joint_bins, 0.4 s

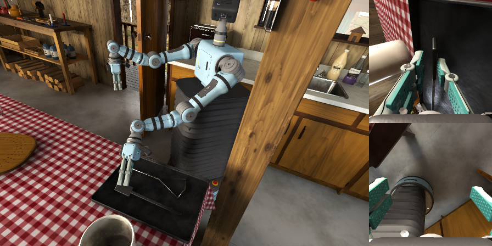R joints 69 0 45 0 -115 0, 553 -212 166, 0 0 -100, 0 -100 0, 120. L joints 46 5 41 -49 -64 -22, 587 427 42, 35 74 -57, -36 -45 -82, 21. Torso joints 290. Camera 600 954 698, -34 -75 -57, -93 35 10

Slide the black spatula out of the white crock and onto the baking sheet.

128 128 128 128 128 128 255 115 120 184 132 94 97 60 128
